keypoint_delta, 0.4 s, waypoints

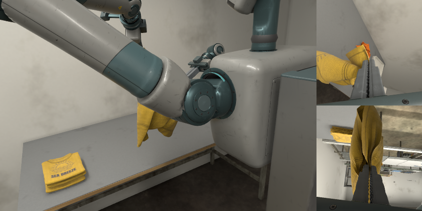R 92 268 1029, -74 47 -48, 51 -6 -86, 4. L -83 78 918, 2 57 82, 2 -82 57, 2. Base. Camera 665, -3 34 94, 100 8 0

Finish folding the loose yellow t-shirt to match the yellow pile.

R474548484501500495497501503 L500500500500503497500496502 B500500500
